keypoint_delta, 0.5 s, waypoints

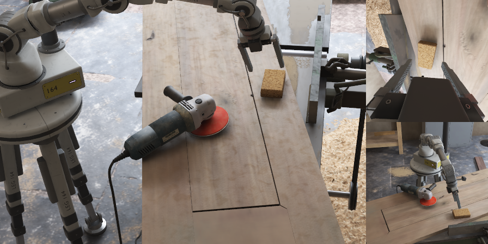R 172 963 1480, 27 94 21, -95 22 21, 80. Camera 1092, -4 61 79, 100 7 0

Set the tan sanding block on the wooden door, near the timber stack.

R523569512501500501501501501
